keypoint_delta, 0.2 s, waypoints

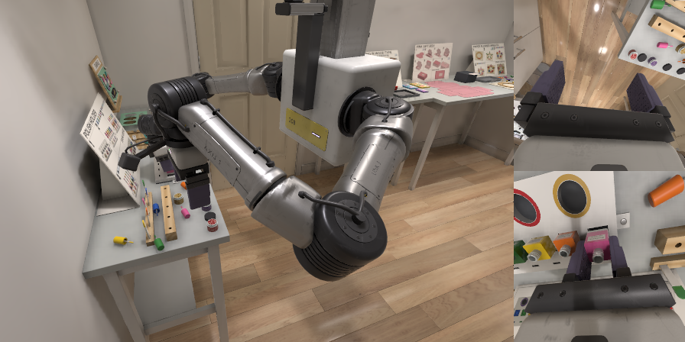R -347 544 900, 12 99 4, 34 0 -94, 29. L -131 316 442, 0 100 0, -47 0 88, 94. Base. Camera 601, 0 53 85, 100 0 0

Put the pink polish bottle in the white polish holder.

R501506499500500496496500507 L500500500 B500500500
